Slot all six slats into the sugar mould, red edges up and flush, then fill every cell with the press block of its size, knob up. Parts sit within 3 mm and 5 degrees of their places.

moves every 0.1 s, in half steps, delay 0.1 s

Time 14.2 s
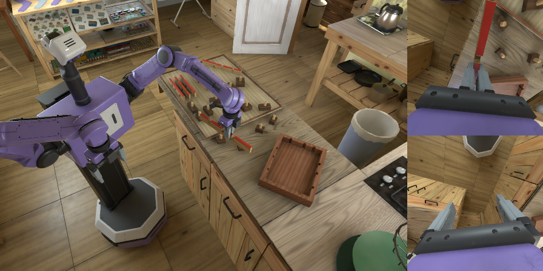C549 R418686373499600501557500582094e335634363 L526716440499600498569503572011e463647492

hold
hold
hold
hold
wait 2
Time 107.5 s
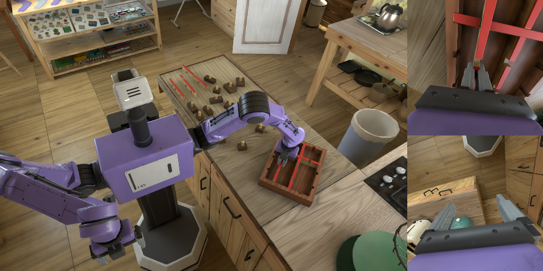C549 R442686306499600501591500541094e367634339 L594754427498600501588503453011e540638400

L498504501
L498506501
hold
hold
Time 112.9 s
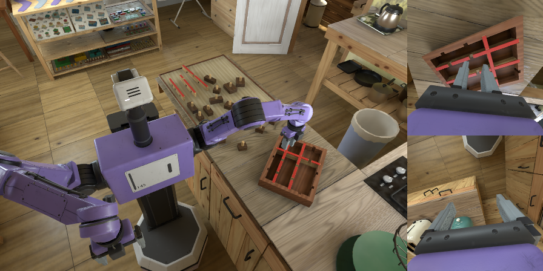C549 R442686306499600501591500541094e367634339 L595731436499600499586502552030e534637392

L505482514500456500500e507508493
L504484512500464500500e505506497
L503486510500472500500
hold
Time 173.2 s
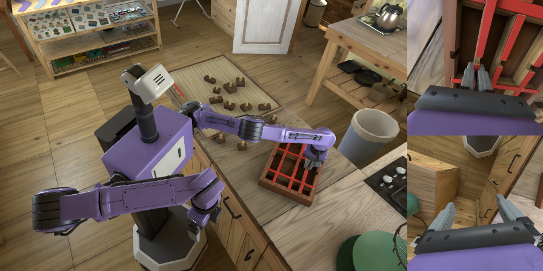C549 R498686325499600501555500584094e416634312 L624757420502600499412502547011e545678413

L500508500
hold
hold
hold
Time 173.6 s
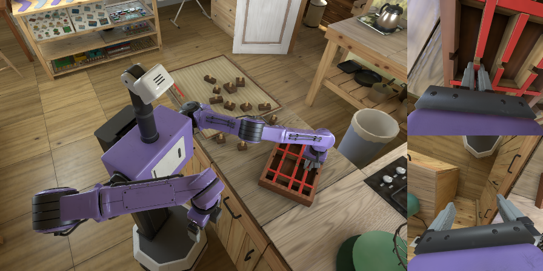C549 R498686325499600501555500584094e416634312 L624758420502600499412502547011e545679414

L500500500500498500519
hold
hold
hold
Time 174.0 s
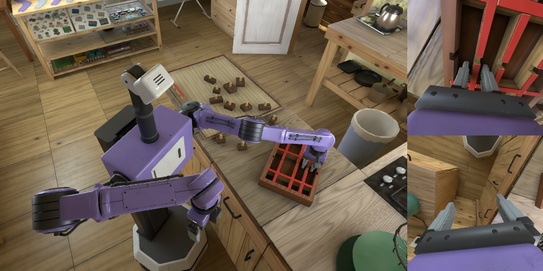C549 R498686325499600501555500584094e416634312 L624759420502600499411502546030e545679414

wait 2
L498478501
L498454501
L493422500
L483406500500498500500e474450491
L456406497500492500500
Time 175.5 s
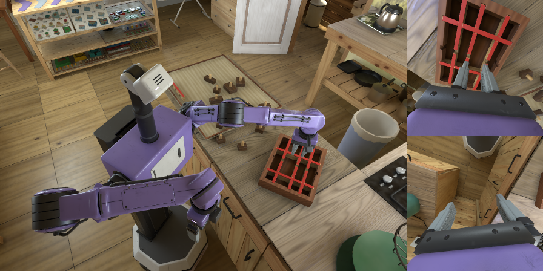C549 R498686325499600501555500584094e416634312 L603728419503600499406503535030e524652408

hold
hold
hold
hold
hold
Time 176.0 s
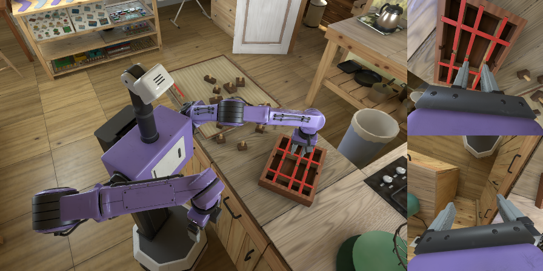C549 R498686325499600501555500584094e416634312 L603728419502600499406502534030e523652409

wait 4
Le499494506
Le501484519
Le503474532
Le502472538
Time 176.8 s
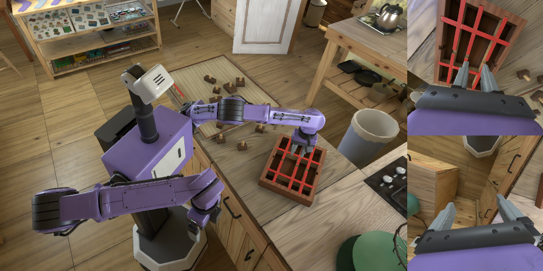C549 R498686324499600501555500584094e416634312 L603728419502600499406502533030e524651410

L500498500
hold
hold
hold
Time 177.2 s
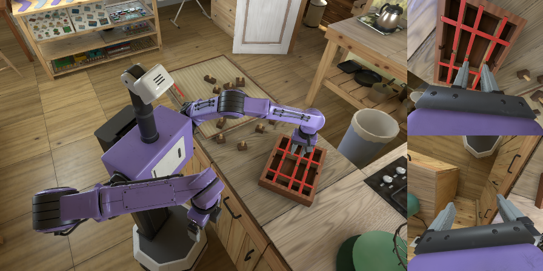C549 R498686325499600501555500584094e416634312 L603728419502600499406502534030e524647415

B500500504
B500500515
B500500532
R502500503 L501500504 B500500549
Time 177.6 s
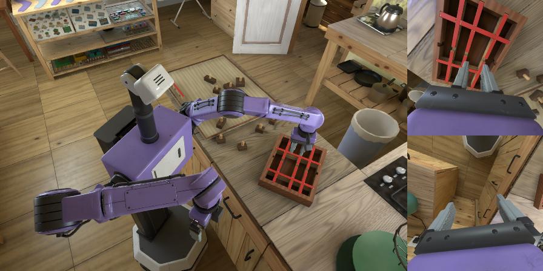C549 R500686326499600501552500585094e417634312 L602728423502600500405502531030e524647416

L500502507 B500500561
R503500505 B500500569
L499500506 B500500572
B500500570
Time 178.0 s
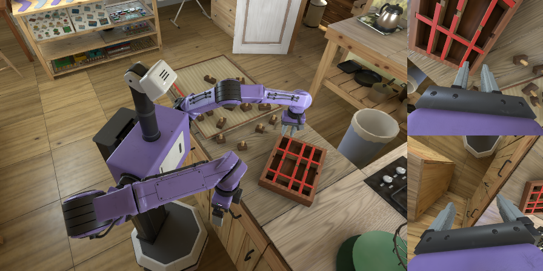C549 R514686339499600500536500593094e434634310 L598728452502600500401502514030e522647430

B500500564
B500500554
L500500497 B500500540
B500500523
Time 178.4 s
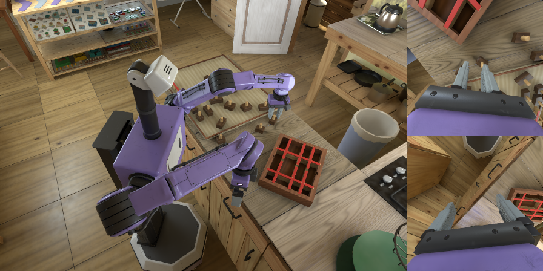C549 R526686353499600500520500598094e453634311 L588728480502600500400502496030e517647445

L501498494
R498500494 L501498492
L501498494
hold
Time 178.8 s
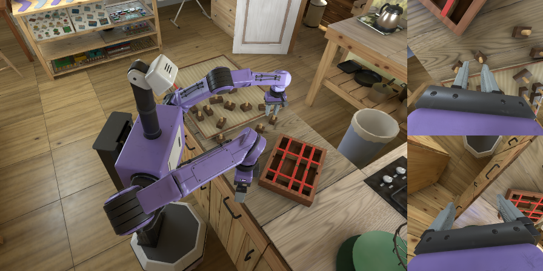C549 R527686355499600500517500599094e457634312 L586728483502600500400502493030e515647448

hold
hold
hold
hold
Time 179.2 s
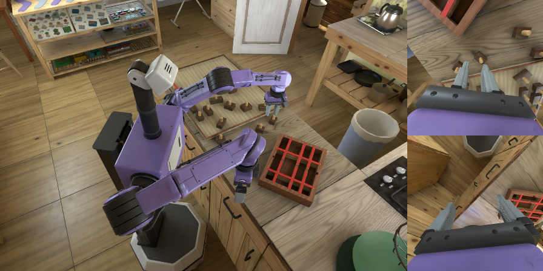C549 R527686355499600500517500599094e457634311 L586728483502600500400502494030e515647448

hold
hold
hold
L479500512500498500500e489486508
L458502527500496500500e478472513
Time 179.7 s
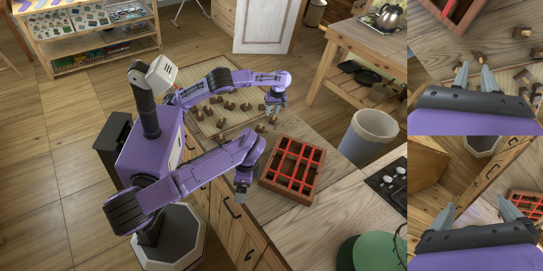C549 R527686355499600500517500599094e457634311 L586728483502600500400502494030e516647448

L429504545500492500500e466464514
L411508558500490500500
L397508566500490500500
L392508569500490500500
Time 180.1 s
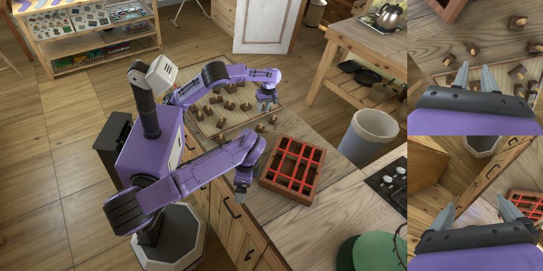C549 R527686355499600500517500599094e457634311 L577729490503600500401503490030e511642450

L392504569500490500500
L392502569501490502500e467474512
L392500569501488502500e469478512
L392500569501488502500e474482511
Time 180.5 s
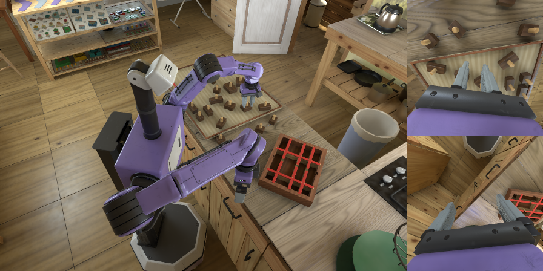C549 R527686355499600500517500599094e457634311 L556730503503600500401503483030e504636453

L392500569500488500500e480486514
L393502571501490502500e484486519
L393502571501490502500e485486528
L393502574501490502500e484486536
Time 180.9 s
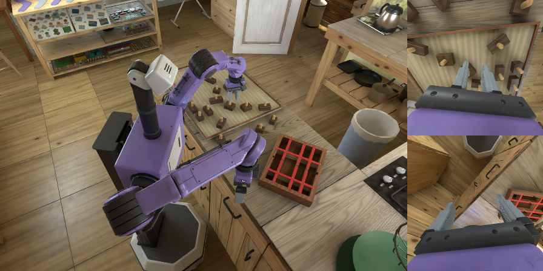C549 R527686355499600500517500599094e457634311 L538730515503600501403503477030e499633455

L392504572501488502500
L391506571501488502500e493494539
L389508569501488502500e508502536
L389506569501490502500e516506540
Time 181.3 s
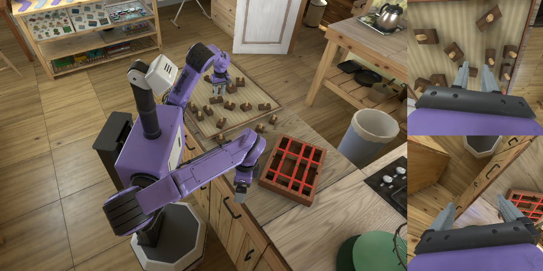C549 R527686355499600500517500599094e457634311 L520731528503600501405503470030e496631462

L391506571501490502500e512504551
L392504572501490502500e510506559
L393502574501488502500e511510563
L393500571501488502500e503510566
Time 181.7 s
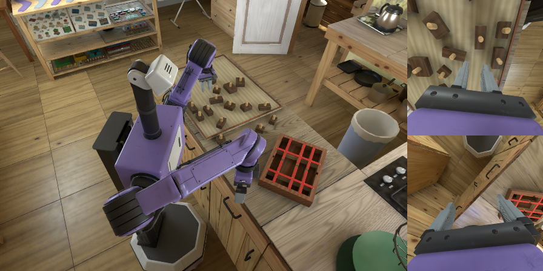C549 R527686355499600500517500599094e457634311 L501732540503600500407503464030e498631470

L394500568501488502500e504512571
L394500568501490502500e502516575
L392500569501490502500e498518580
L392502572501490502500e499526584
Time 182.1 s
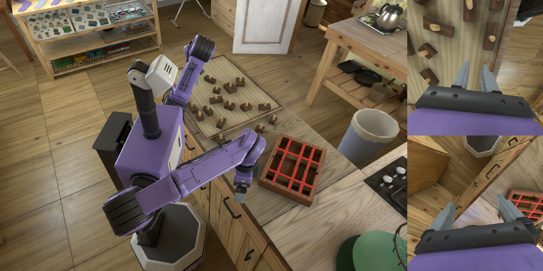C549 R527686355499600500517500599094e457634311 L483733551503600500409503458030e498633483

L392512572502488503500e493530591
L397526569502490503500e497542596
L421556554503492500500e493546591
L448582537503494500500
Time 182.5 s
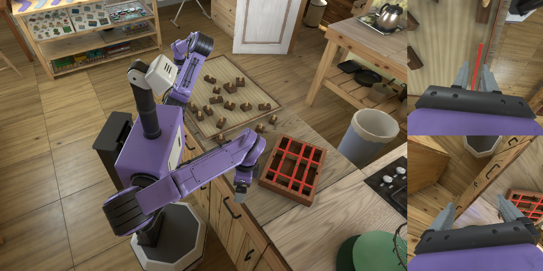C549 R527686355499600500517500599094e457634311 L466735563503600500412502453030e497638498

L475586520
L490570510e503534542
L497542507
hold
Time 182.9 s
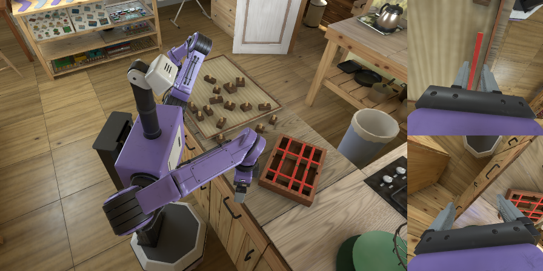C549 R527686355499600500517500599094e457634311 L461749567503600501413503451030e495645510

L501504502
hold
hold
hold
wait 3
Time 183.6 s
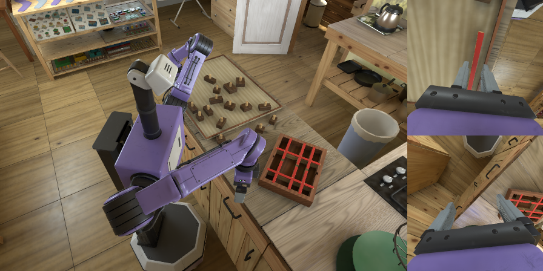C549 R527686355499600500517500599094e457634311 L461750567502600502413503451030e496646511

hold
L498506501
L498514501
L498526504
L498534504
L499538506
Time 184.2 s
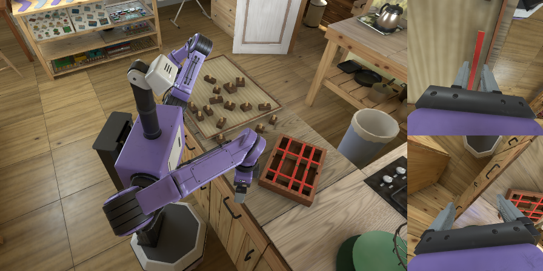C549 R527686355499600500517500599094e457634311 L461753567502600501413503451030e496647512

L498538504
L500532503
L500524503
L501514502
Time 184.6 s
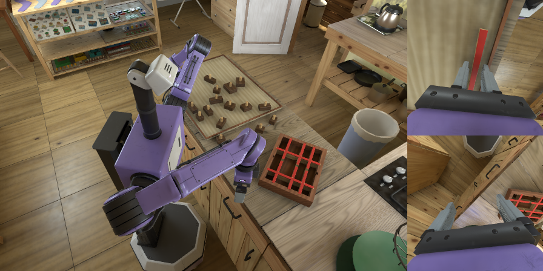C549 R527686355499600500517500599094e457634311 L460760568502600501413503451030e495650516

hold
hold
hold
L500500500500500500470
hold
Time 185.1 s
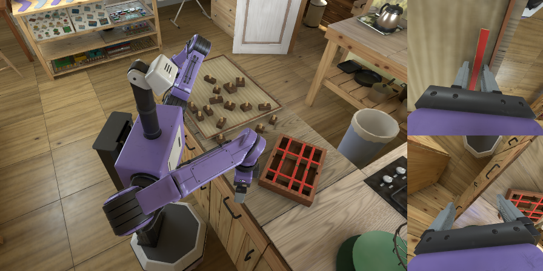C549 R527686355499600500517500599094e457634311 L461761568502600501413503451030e494651517

hold
hold
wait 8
Le487492499
Le476486500
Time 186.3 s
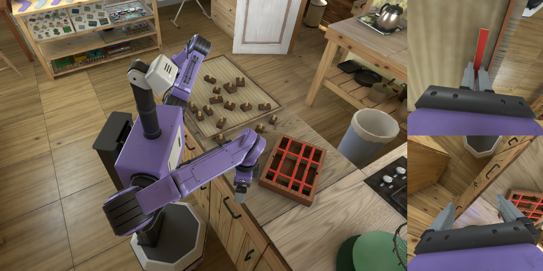C549 R527686355499600500517500599094e457634311 L461761568502600502413503451011e494651517

L500490500e472480495
L499472498e484476484
L499444498
L499414498
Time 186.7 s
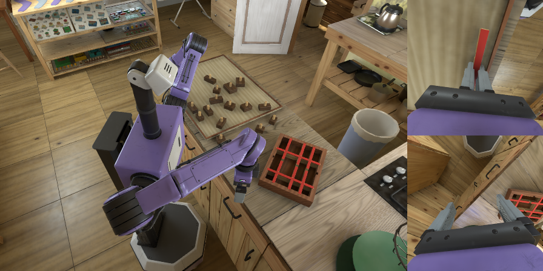C549 R527686355499600500517500599094e457634311 L460758568503600501413503451011e491648516

L500392497
L505384494498504501500
L516398481498510501500
L541430458498522501500
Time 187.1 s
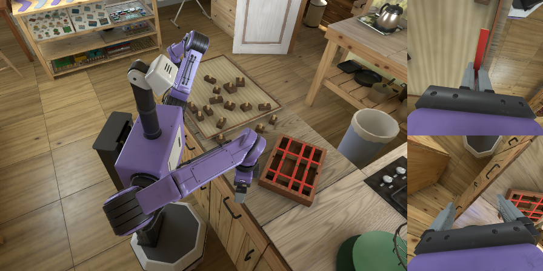C549 R527686355499600500517500599094e457634311 L461741568502600502412503452011e492641508

L565464436500534500500
L580484423500542500500e531474412
L586494417499544498500e529480410
L586502414497544500500e524484409
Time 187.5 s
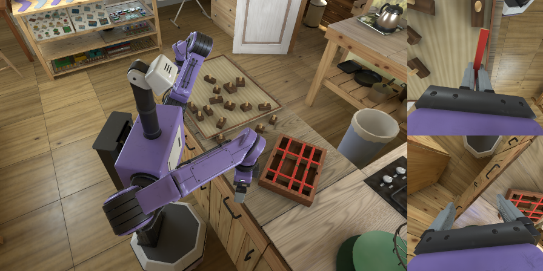C549 R527686355499600500517500599094e457634311 L471734557502600502405503469011e496635494

L586506414497544500500e517486410
L586504414499544498500e510488407
L585500412499544498500
L585498412500544500500
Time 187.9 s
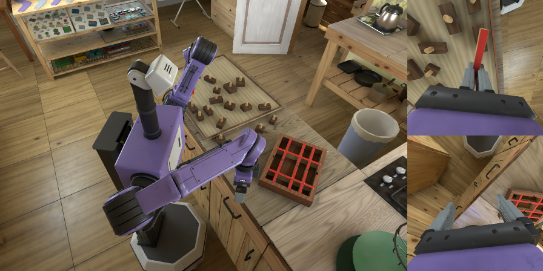C549 R527686355499600500517500599094e457634311 L485734542502600501400503495011e500633478

L584500411500544500500
L584500411499544498500
L582502412497544500500
L582502415497544500500
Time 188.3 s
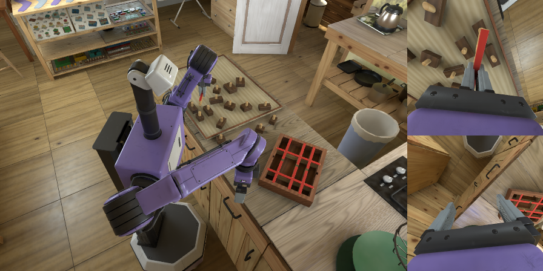C549 R527686355499600500517500599094e457634311 L499734527502600500402502521011e499632461

L582502415497544500500e482508427
L584502415499544498500e474504440
L584502415499544498500e458492461
L586500414499544498500e442480487
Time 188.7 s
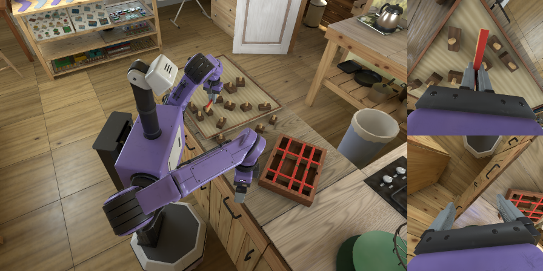C549 R527686355499600500517500599094e457634311 L512734513501600500411501546011e496633448

L586498417498546497500e442478502
L586498417498546497500e456484507
L586500417499544498500e472488513
L589502415499544498500
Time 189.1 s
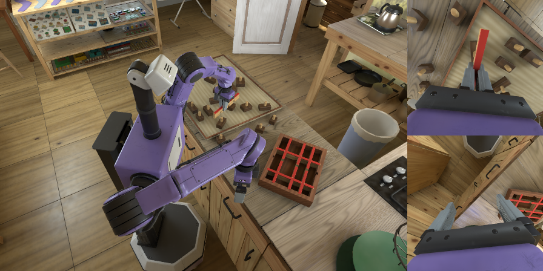C549 R527686355499600500517500599094e457634311 L526734499501600499426502567011e487631445

L589504412499544498500
L590504409497544500500
L588504410497544500500e516502513
L589504412497544500500e523502518
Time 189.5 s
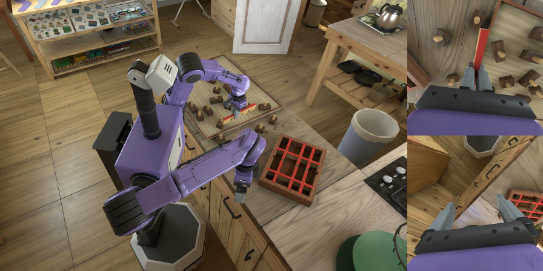C549 R527686355499600500517500599094e457634311 L540735485501600499446501584011e487631445

L589504415498544497500e526500530
L587502416498544497500e533506523
L586500414498546497500
L583500414499546498500
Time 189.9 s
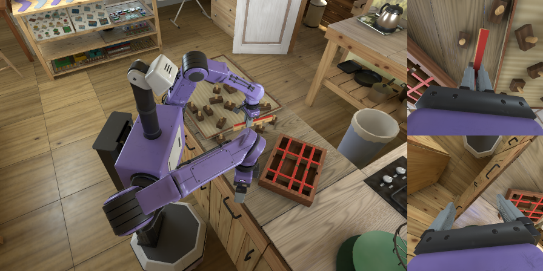C549 R527686355499600500517500599094e457634311 L555736471500600498469502595011e491631448

L585502412499544498500
L585504410499544498500e555526508
L585504410497544500500e557530511
L584504411497544500500e558534505
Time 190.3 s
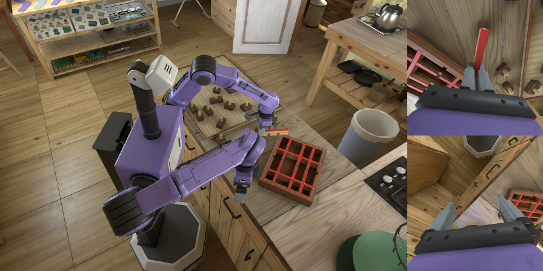C549 R527686355499600500517500599094e457634311 L569736456500600498496501600011e500635448

L583502414499544498500e558542495
L585502412499544498500
L587502411499544498500
L588502413499544498500
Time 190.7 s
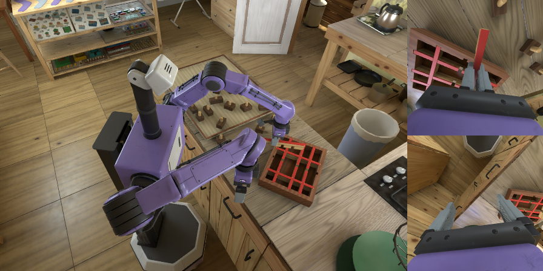C549 R527686355499600500517500599094e457634311 L583737442499600498522502598011e510642448

L581502420498540497500
L565500436498534497500
L546498455498524497500
hold
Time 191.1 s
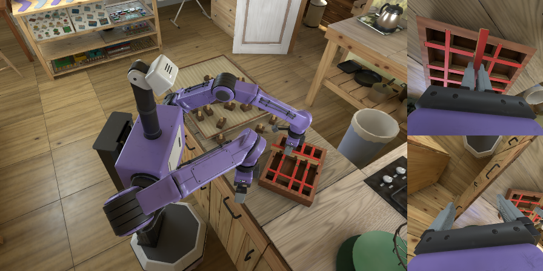C549 R527686355499600500517500599094e457634311 L596737430499600498543502590011e520653446

L510498490
hold
hold
hold
hold
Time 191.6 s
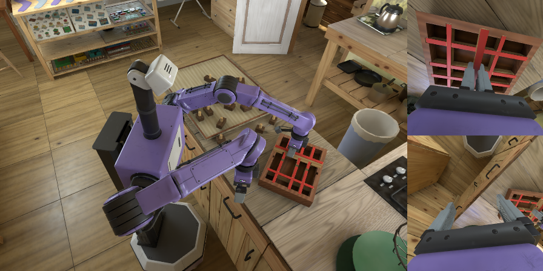C549 R527686355499600500517500599094e457634311 L598737428499600498547502588011e522656446

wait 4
L501512502
L504528502
L505540504500500503500
L505540504
